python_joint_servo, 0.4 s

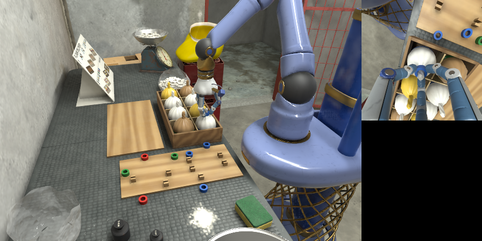R joints 103 31 79 133 -41 51 13, 308 -180 116, -3 2 -100, 99 -15 -4, 20, tips 0 -20 146, 15 8 145, -15 8 145. Torso joints 456. Base. Camera 591 661 632, -18 -83 -53, -98 22 -1
arm.servo_j([1.798, 0.548, 1.376, 2.326, -0.719, 0.884, 0.230])
arm.gripper.move(0.020)
arm.move_thumb(0.000, -0.020, 0.146)
arm.move_index(0.015, 0.008, 0.145)
arm.move_middle(-0.015, 0.008, 0.145)
torso.move(0.456)
base.move(0.000, 0.000, 0.000)

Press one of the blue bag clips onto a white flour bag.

arm.servo_j([1.827, 0.536, 1.409, 2.327, -0.696, 0.895, 0.215])
arm.gripper.move(0.005)
arm.move_thumb(0.000, -0.008, 0.141)
arm.move_index(0.004, 0.000, 0.139)
arm.move_middle(-0.003, -0.001, 0.139)
